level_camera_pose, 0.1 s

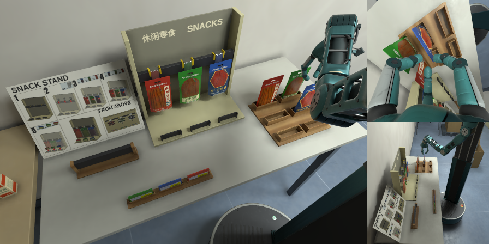R 475 565 645, 0 100 0, -64 0 -77, 27, tips 0 -22 152, 19 11 153, -19 11 153. Base. Camera 765, -3 79 62, 100 3 0
R619641411500600500436500423027t500500500i500500500m500500500 B500500500

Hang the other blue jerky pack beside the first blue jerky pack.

R618646411500600501436500423013t500508500i493496500m507496500
